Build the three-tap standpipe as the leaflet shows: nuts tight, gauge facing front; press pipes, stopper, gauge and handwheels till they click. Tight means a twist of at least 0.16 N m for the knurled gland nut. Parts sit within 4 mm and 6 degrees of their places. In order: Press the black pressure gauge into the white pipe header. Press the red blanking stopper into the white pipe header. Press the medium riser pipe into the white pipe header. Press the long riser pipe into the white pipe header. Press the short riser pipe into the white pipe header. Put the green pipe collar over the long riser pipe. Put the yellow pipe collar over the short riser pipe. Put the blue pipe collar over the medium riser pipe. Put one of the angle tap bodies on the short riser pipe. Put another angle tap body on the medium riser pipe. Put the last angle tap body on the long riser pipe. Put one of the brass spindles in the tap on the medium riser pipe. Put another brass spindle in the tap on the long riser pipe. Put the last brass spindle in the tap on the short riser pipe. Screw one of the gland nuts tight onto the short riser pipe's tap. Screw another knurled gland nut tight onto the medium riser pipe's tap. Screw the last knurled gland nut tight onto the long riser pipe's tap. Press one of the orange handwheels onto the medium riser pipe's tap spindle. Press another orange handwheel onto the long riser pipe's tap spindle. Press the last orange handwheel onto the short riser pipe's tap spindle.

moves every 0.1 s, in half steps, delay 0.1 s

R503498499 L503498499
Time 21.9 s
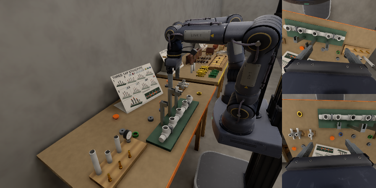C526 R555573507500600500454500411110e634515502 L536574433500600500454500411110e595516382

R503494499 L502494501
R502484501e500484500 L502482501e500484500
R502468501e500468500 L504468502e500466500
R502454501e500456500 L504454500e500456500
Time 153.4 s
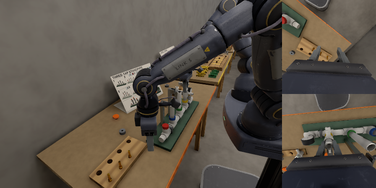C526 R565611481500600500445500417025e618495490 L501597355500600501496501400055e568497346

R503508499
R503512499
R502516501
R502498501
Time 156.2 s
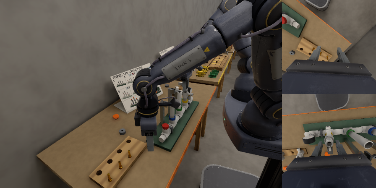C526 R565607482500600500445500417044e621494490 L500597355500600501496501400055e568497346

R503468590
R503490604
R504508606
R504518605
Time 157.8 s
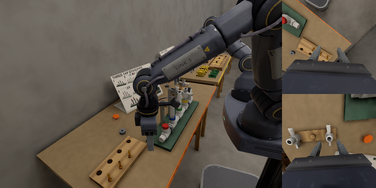C526 R566628551500600500445500417052e614517518 L501596355500600500496500400055e568497346

hold
hold
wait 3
R501496498
hold
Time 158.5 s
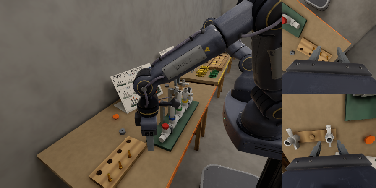C526 R566630551500600500445500416052e614518519 L501596355500600500496500400055e568497346

hold
hold
R504524500
R505548498
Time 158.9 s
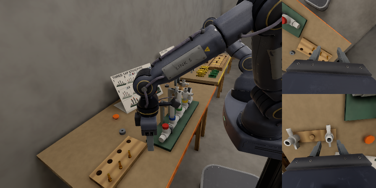C526 R566630551500600500445500416052e614518518 L501596355500600501496501400055e568497346

R507556499
R504542497
R504522497
hold
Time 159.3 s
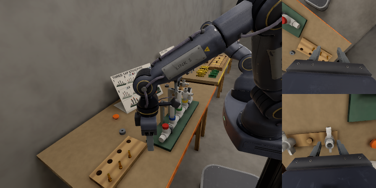C526 R566640551500600500445500416052e611523521 L501596355500600500496500400055e568497346

R503500499
R502500501500500500464
hold
R501498498
hold
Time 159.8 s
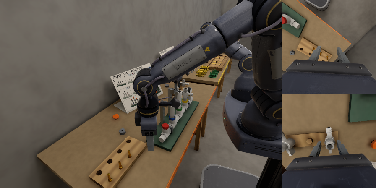C526 R566640551500600500445500416052e610524521 L501596355500600500496500400055e568497346

hold
hold
hold
hold
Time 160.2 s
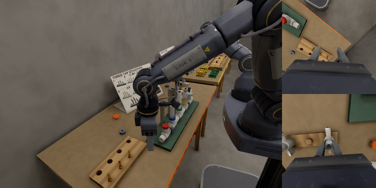C526 R566640551500600500445500416025e610524521 L501596355500600501496501400055e568497346

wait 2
R502470501
R503440499
R498412486
R491400469
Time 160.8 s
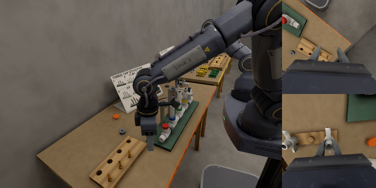C526 R567633551500600500445500417025e612520520 L501596355500600500496500400055e568497346

R482398451
R478408436500498500500
R476418421
R476428413498498499500
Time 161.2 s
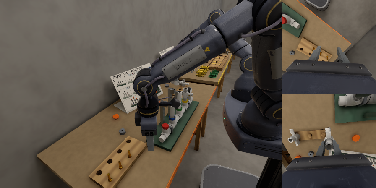C526 R562613540500600501446500416025e617508511 L501596355500600500496500400055e568497346

R472438406498498499500
R469446405
R465450403500498500500e500480469
R466452401
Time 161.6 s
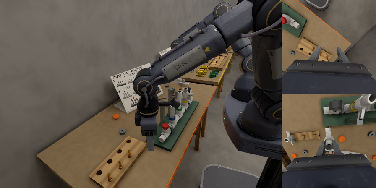C526 R556601521500600500446500416025e619500502 L501596355500600500496500400055e568497346

R468452402
R470452398
R473450396
R475448392
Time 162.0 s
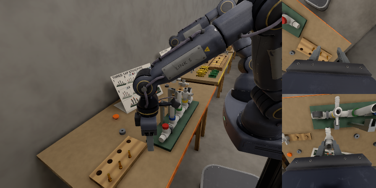C526 R549591500500600500447501415025e619497495 L501596355500600500496500400055e568497346

R480448395499504502500
R485450390499508502500
R488456392500510500500
R486466393498508499500
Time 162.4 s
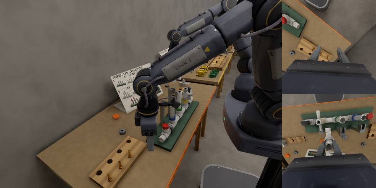C526 R544581478500600500444500417025e618494487 L501597355500600501496501400055e568497346

R481482393498506499500
R480498390
R479514394500498500500
R475526396499494502500
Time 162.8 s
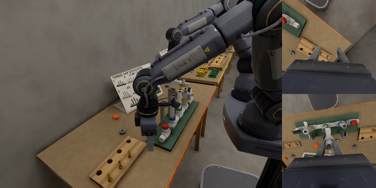C526 R540578455501600500441501419025e612494478 L500597355500600501496501400055e568497346

R472544402499494502500
R473558418499494502500
R485564448
R496556480
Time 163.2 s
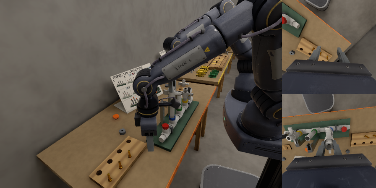C526 R534588436500600500445500417025e601499468 L500597355500600501496501400055e568497346

R504534500
hold
hold
R502498501
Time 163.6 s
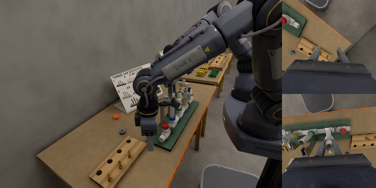C526 R534594435500600500445500417025e598501466 L501597355500600501496501400055e568497346

hold
hold
hold
R503498504
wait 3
R504500500
R504502500
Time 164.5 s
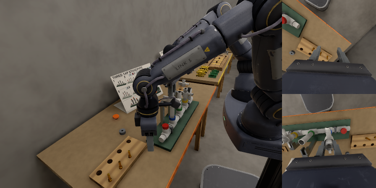C526 R534595435500600500445500417025e598501466 L500597355500600501496501400055e568497346

R506506501499498497500
R506508501
R506508501
R504508500
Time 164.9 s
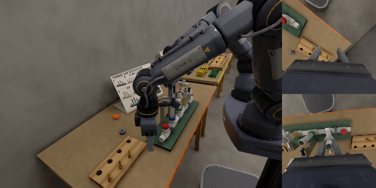C526 R534596435501600499445500416025e597502466 L501597355500600501496501400055e568497346

R504508502
R504508502
R504508502
R504508502
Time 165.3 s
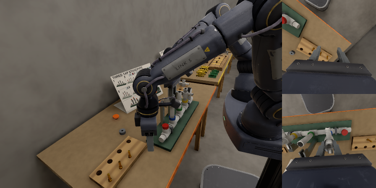C526 R535598435501600500445500416025e596502466 L500597355500600501496501400055e568497346

R502508501
R504508502
R504508502
R504510502
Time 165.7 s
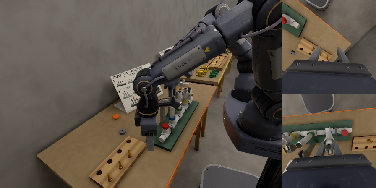C526 R535600435501600499445500416025e596503466 L500597355500600501496501400055e568497346

R504510502
R502510501
R502510501
R502510501
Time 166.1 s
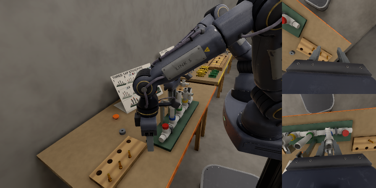C526 R535602435501600499445500416025e595503466 L500597355500600501496501400055e568497346

R504510502
R504514502
R504518502
R502498501
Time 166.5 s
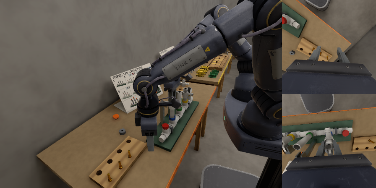C526 R535603435501600499445500416025e594504466 L501596355500600501496501400055e568497346

hold
hold
hold
hold
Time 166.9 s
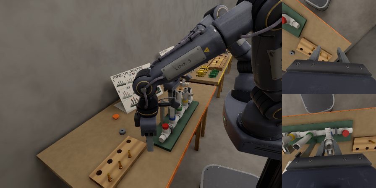C526 R534603435502600499445500416025e594504466 L500597355500600501496501400055e568497346

hold
R504498502500500500519
hold
hold
hold
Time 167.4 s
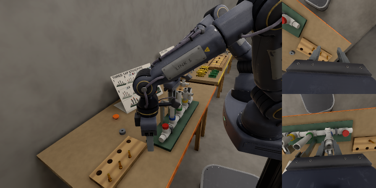C526 R535603435501600500445500416032e594504466 L500597355500600501496501400055e568497346

hold
hold
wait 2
R502472501500500500508
R504444506
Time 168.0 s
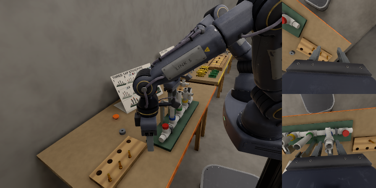C526 R535603435502600500445501416044e594504466 L500597355500600501496501400055e568497346

R508430533
R516438568
R521454597
R526472611500502500500
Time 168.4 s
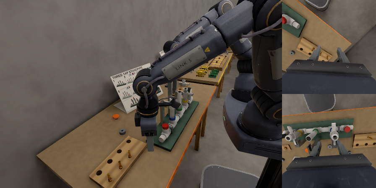C526 R536590444501600499445500416052e601499470 L501597355500600501496501400055e568497346

R527486618
R528494621
R529504619
R530510617500498500500
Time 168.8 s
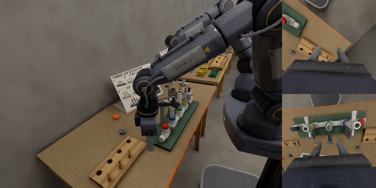C526 R542587468501600499445500417052e610496481 L501597355500600501496501400055e568497346

R530518612
R528524612
R530528612502498501500
R530528611
